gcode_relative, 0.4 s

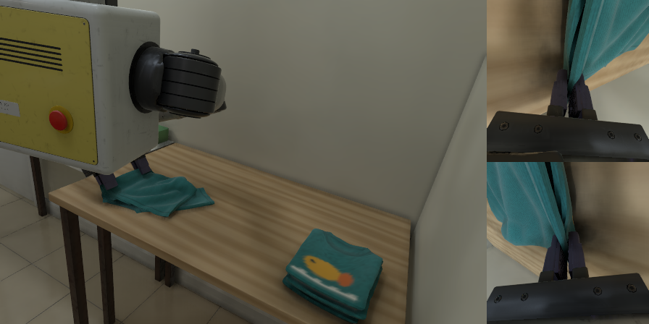R 360 58 35, -12 -57 -81, 18 79 -58, 7. L 220 87 37, -12 -57 -81, -17 -79 59, 7. Base. Camera -511 -475 533, 90 20 -40, 27 -96 12

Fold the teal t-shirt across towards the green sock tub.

T1 G91 G1 X0.9 Y9.8 Z-0.1 A-0.8 B0.2 C1.7 S6.4
T2 G91 G1 X1.9 Y5.9 Z-1.6 A-0.3 B0.4 C1.5 S6.5
